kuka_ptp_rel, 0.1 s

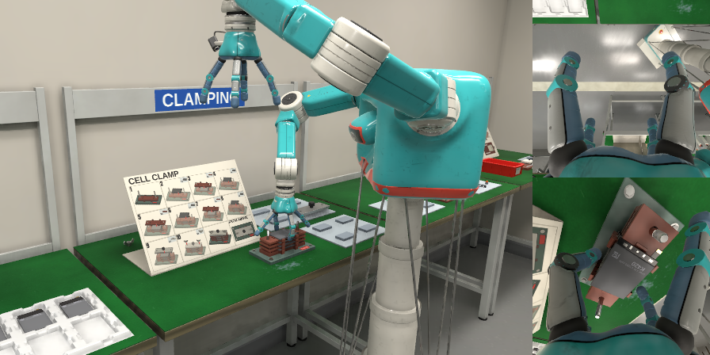R joints 71 36 -105 105 64 -58 -29, 345 -147 69, 1 -1 -100, -52 85 -1, 73, tips 0 -43 123, 95 0 110, 0 43 124, -95 0 109. L joints 88 73 -51 96 -72 115 -42, 427 335 537, 0 0 -100, 0 -100 0, 126, tips 0 73 123, 73 0 123, 0 -73 123, -73 0 123. Torso joints 598. Base. Camera 313 1237 614, 6 -97 -25, -100 -7 2

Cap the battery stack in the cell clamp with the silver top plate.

R: PTP_REL {A1 1.01, A2 0.45, A3 -0.06, A4 1.04, A5 0.66, A6 -0.19, A7 0.36}
R: GRIP(73.7)
